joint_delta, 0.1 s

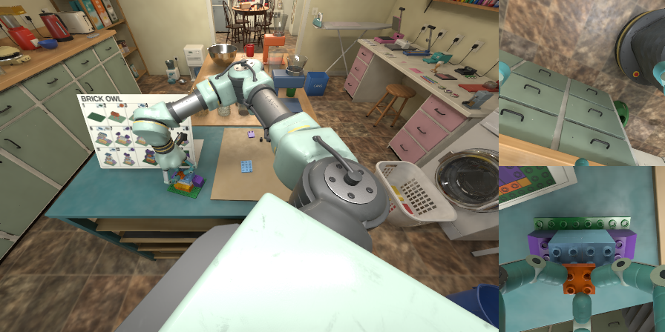R joints 93 40 -106 103 -121 93 46, 497 -215 934, 2 -5 -100, -98 19 -3, 24, tips 0 -23 132, 16 9 131, -16 9 131. L joints 104 80 -85 117 -128 133 -100, 359 429 1095, 0 0 -100, 0 -100 0, 142, tips 0 82 147, 71 -41 147, -71 -41 147. Torso joints 406. Base. Head -54 50. Camera 71 -61 1437, 38 -52 -77, -81 -59 0

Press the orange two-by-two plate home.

R500500500500500500500485t500503499i497498499m502498499 B500500500
